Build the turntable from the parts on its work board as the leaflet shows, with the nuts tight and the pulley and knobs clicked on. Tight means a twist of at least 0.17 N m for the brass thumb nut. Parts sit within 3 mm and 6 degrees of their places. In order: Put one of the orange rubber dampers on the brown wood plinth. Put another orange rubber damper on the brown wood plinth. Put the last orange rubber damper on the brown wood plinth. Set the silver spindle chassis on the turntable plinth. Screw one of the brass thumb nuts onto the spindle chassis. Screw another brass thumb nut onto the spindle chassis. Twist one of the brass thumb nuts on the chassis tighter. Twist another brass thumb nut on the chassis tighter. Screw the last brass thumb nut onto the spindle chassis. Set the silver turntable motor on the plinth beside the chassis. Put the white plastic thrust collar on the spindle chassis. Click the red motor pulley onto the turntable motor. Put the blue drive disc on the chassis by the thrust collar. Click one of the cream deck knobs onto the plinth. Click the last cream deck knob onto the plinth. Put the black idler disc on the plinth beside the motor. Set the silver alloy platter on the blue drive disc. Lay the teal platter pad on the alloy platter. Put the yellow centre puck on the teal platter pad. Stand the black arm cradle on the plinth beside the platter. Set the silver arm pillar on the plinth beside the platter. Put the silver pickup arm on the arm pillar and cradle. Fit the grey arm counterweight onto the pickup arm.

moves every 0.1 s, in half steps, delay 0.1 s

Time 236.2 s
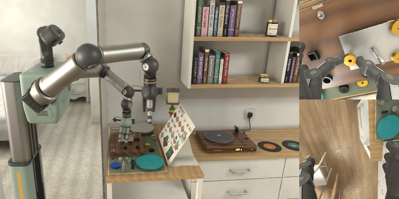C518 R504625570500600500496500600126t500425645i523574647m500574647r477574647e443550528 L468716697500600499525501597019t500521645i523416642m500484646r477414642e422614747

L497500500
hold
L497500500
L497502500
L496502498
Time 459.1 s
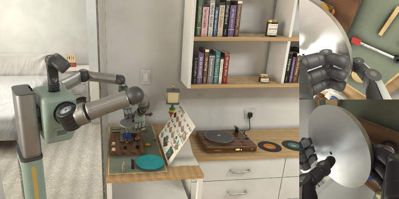C518 R479703717473581553536559428050t500465645i523533647m500532647r477533647e483615609 L465709748516594470457534584000t500499645i523489608m500489608r477489608e380630775

R472498433 L465498433
R475498443 L469498443t500498499
R474496452m500496499 L474498452
R480496462e501506469 L480496462
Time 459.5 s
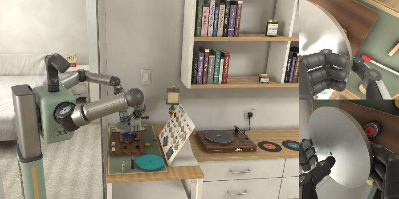C518 R474703704473581553536559428049t500465645i523533647m500532647r477533647e484613596 L458709735516594470457534584000t500499645i523489608m500489608r477489608e376631777

R483496473m500497499e503512475 L485494471
R489498483 L492494483
hold
Rm500497499
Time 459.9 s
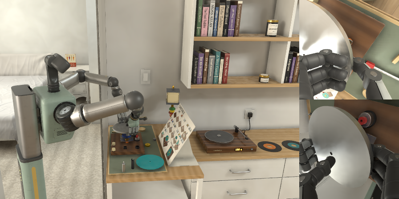C518 R471703699473581553536559428050t500465645i523533647m500532647r477533647e484615590 L456709730516594469457534584000t500500645i523489608m500489608r477489608e375632777

hold
L497496500t500498498
Rm500498500
R498504497 L499500498
R499512496 L499504498
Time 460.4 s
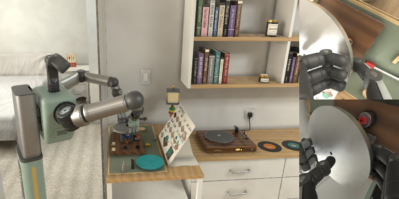C518 R471703699473581552536559428049t500465645i523533647m500532646r477533647e484615590 L456709730516594469457535583000t500500645i523489608m500489608r477489608e375632777

R502512496 L499506496
R502508496 L499506496
R500506497m500498500 L499504496t500497499
R499504498
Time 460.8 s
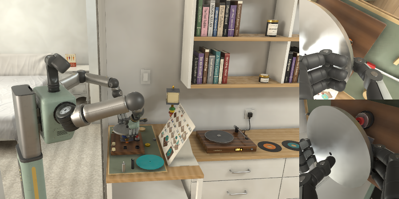C518 R472706699473581552536559428050t500465645i523533647m500533647r477533647e485616590 L456711729516594469457535583000t500500645i523489608m500489608r477489608e375633777

R499500498 L498500497
R502500499
L498502497
R499500498r500499500
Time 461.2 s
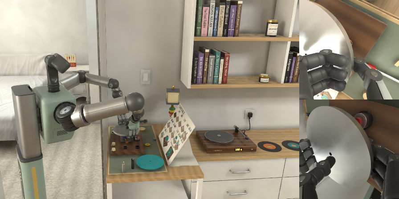C518 R472707699473581552536559428051t500465645i523533647m500533647r477534647e485617590 L456712729516594469457535583000t500501645i523489608m500489608r477489608e376633777

L497500500
R499500498m500497499 L497500500
R499500498 Lt500496499
R498500497 L498500497
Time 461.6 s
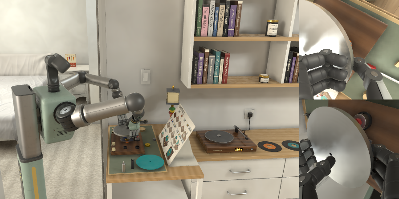C518 R472708699473581552536559428051t500465645i523533647m500533647r477534647e485617591 L456713729516594469457535583000t500501645i523489608m500489608r477489608e376634777

Rr500498500
Ri500499500 Lt500496498
Rm500498500
hold
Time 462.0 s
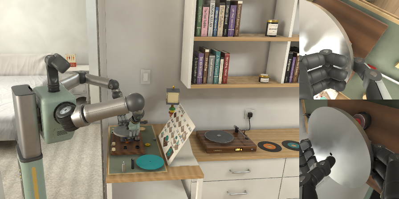C518 R472709699473581552536559428050t500465645i523533647m500533646r477533647e485618591 L456713729516594469457535583000t500501646i523489608m500489608r477489608e376634777

Rm500498500r500499499
hold
L499496498t500495497
R497500500r500499500 L499500498
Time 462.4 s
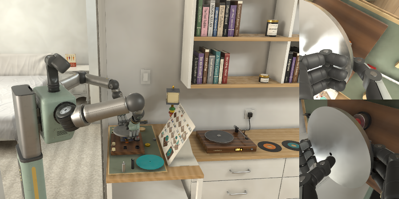C518 R472709699473581552536559428051t500465645i523533647m500533646r477533646e485618591 L456713729516594469457535583000t500500646i523489608m500489608r477489608e376634777

R497506500i500498500 L499504498
R497510500 L499508498t500496498
R499512498 L497510500
R499510498 L496510498t500497498
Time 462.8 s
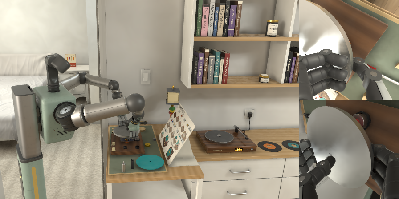C518 R472710699473581552536559428051t500465645i523534647m500534646r477533646e485619591 L456715729516594469457535584000t500499645i523489608m500489608r477489608e376635777

R497508500m500497500 L498508497
R497506500 L498506497
R497506500 L498506497
R497504500 L499504498
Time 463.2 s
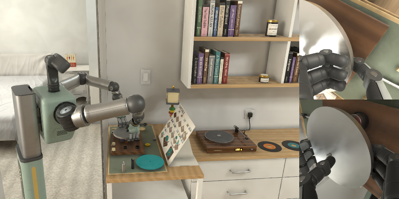C518 R472713699473581552536559428051t500465645i523533647m500534647r477533646e486620592 L456718729516594469457535583000t500500645i523489608m500489608r477489608e376636777

R497504500 L499502498t500496499
R497504500 L499502498t500497499
R498504497 L497502500
R503500490 L495500504
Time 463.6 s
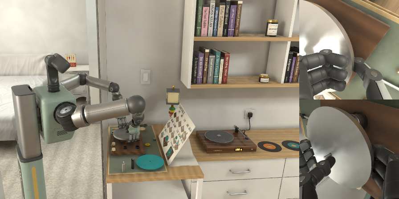C518 R472715699473581552536559428051t500465645i523533647m500533647r477533646e486621593 L456719729516594469457535583000t500500645i523489608m500489608r477489608e376637777

R506500482e502508486 L493500511t500498499
R510498474i500500499r500500501e503516475 L490498516
R512498470i500501500m500499500r500501500e502516473 L486496521
R512500470m500501500e498506476 L484498525
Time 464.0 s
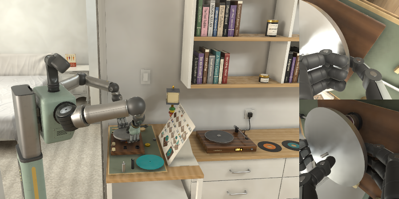C518 R473715696473581552537559428048t500465645i523532646m500531647r477532646e486623589 L455720731516594469457535583000t500498644i523489608m500489608r477489608e375637778

R510498471m500502500 L484498528t500500501
R508486478 L489488522t500501501
R504472486 L493478511t500502501
R502458493 L498464504e500474497
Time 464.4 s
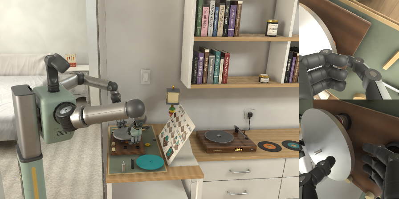C518 R476714690473581552537559428050t500465645i523533647m500532647r477533646e486623583 L453719736516594469457535583000t500499645i523489608m500489608r477489608e371637779

R498450497 L500454500e503468495
R496442498 L499448498e503472495
R497442500 L500448500e506482495
R499464498 L498468501e505488496
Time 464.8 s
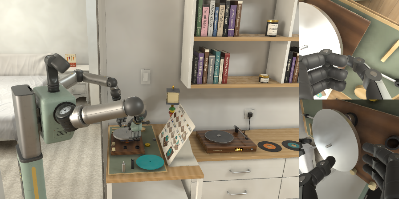C518 R476704690473581552536559428050t500465645i523533647m500533647r477533646e484618580 L453710737516594469457534584000t500500645i523489608m500489608r477489608e370631779

L499490498e505494496
L499498498e507502497
hold
R497498500
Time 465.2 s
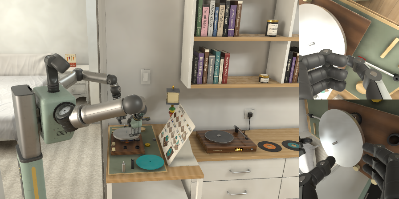C518 R476700690473581552536559428050t500465645i523533647m500533647r477533646e483616579 L453706737516594469457534584000t500500645i523489608m500489608r477489608e370630779

hold
hold
R498498501
R501500504 L498498501
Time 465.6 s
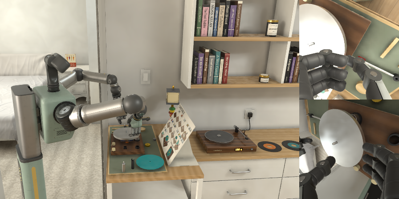C518 R476700690473581552537559428050t500465645i523533647m500533647r477533646e483616580 L453706737516594469457534584000t500500645i523489608m500489608r477489608e370630779

R501500504
hold
hold
R501496494
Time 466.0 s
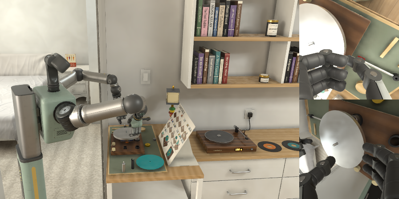C518 R476700691473581552537559428050t500465645i523533647m500533647r477533646e483616581 L453706738516594469457534584000t500500645i523489608m500489608r477489608e370630779

R513490477 L499494498
R527480458 L498488497
R541468436502502499500 L498484497
R556458422503504500500 L496486498
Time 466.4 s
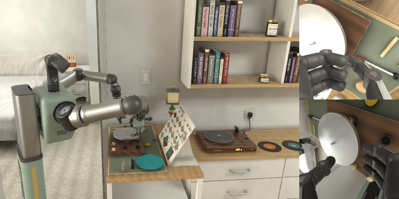C518 R481697685473581552536559428050t500465645i523533647m500533647r477533646e482616576 L453704738516594469457535584000t500500645i523489608m500489608r477489608e370629779

R564452413 L498486497
R565448412501502502500e476508438 L498486497
R565448412501502502500 L497488500
R567450413501502502500 L497490500
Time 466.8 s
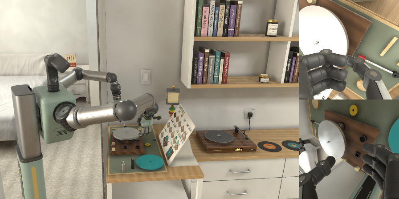C518 R495687666474580555534561428050t500465645i523533647m500533647r477533646e477617560 L452702737516594469457534584000t500500645i523489608m500489608r477489608e369628779

R556454422500502500500e485502471 L499490498
R543458432500502500500e490506478 L497490500
R532466447500502500500e493500488 L498490501
R523476461e495492497 L498490501
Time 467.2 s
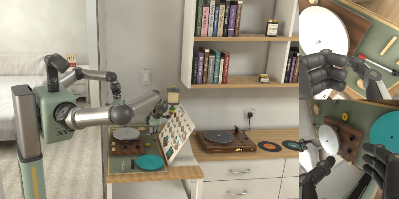C518 R506677650475579557532562428050t500465645i523533647m500533647r477533646e472618551 L452700737516594469457534584000t500500645i523489608m500489608r477489608e369628779

R511488478
L497496500
hold
hold
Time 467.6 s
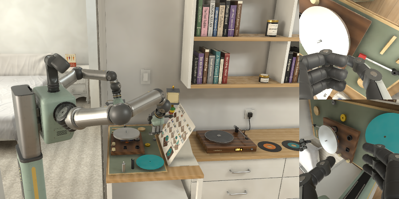C518 R509675646475579556532562428050t500465645i523533647m500533647r477533646e471617550 L453699737516594469457534584000t500500645i523489608m500489608r477489608e369627778

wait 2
R497496500 L497500500
R498492501e504492505 Le506494498
R498482501e504482505 Le506488498
R497476500e504474505 L498500501e507486499
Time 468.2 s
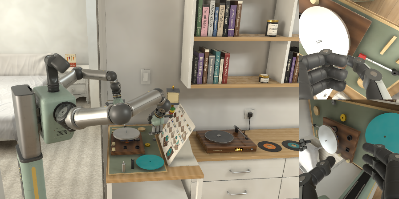C518 R509675646475579556532561428050t500465645i523533647m500533647r477533646e471617550 L453699737516594469457534584000t500500645i523489608m500489608r477489608e369627778

R497470500e502470503 Le506486501
R497464500e504466505 Le506484501
R497462500e502462506 Le506482501
R497460500e501460504 Le507482499
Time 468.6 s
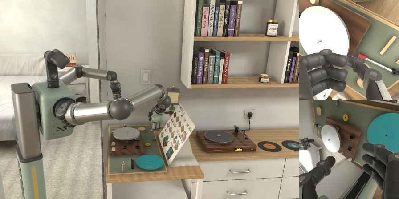C518 R509669646475579556532561428050t500465645i523533647m500533647r477533646e471611550 L453699737516594469457534584000t500500645i523489608m500489608r477489608e370623779

R496458501e502460506 Le507482499
R496460501e504462505 Le507482499
R497464500e504462505 L497498500e507480499
R497470500e504468505 Le507484499
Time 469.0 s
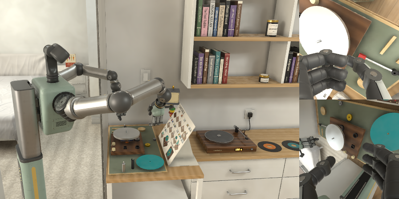C518 R509660646475579556532561428050t500465645i523533647m500533647r477533646e471602550 L453699737516594469457534584000t500500645i523489608m500489608r477489608e370619779

R497474500e504474505 Le507488499
R497482500e502480506 L497498500
R497488500 L497496500
hold
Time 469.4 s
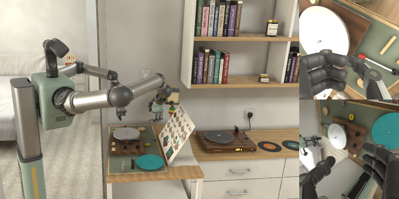C518 R509655646475579556532561428050t500465645i523533647m500533647r477533646e471596550 L453699737516594469457534584000t500500645i523489608m500489608r477489608e371616779

L497496500
hold
hold
L496498501
L494498505 B500500498
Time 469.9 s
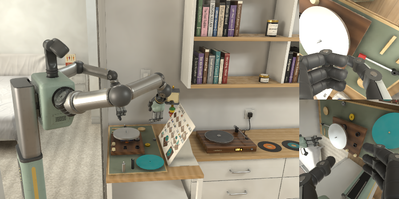C518 R509654646475579556532561428050t500465645i523533647m500533647r477533646e471596550 L453699737516594469457534584000t500500645i523489608m500489608r477489608e371616779

L491498507500498500500 B500499496
L487498513 B500498494
L484498515500496500500 B499497492
L481498518500494500500 B499497489
